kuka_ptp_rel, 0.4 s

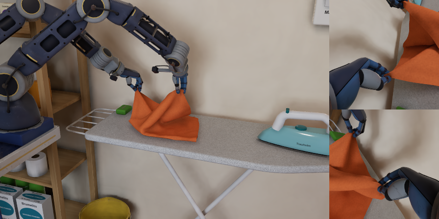R joints 65 44 9 85 50 46 -104, 607 -572 1058, 11 1 -99, 98 18 11, 0, tips 12 38 101, 18 49 105, 1 47 105, -10 41 103. L joints -34 49 17 89 52 -15 -67, 685 -349 1017, 25 -9 -96, -65 72 -24, 0, tips 14 -39 101, 18 -51 106, 5 -49 105, -10 -43 102. Torso joints 629. Camera -602 -962 1465, 88 32 -36, 35 -94 0

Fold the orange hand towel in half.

R: PTP_REL {A1 4.31, A2 1.23, A3 -1.00, A4 -8.64, A5 2.21, A6 4.49, A7 4.34}
R: SET_middle({middle_x 0.0, middle_y -1.2, middle_z -0.4})
L: PTP_REL {A1 -4.07, A2 -9.37, A3 -0.41, A4 7.27, A5 11.33, A6 -8.31, A7 3.94}
L: SET_ring({ring_x 0.0, ring_y 0.9, ring_z 0.0})
SET_torso({t1 1.2})
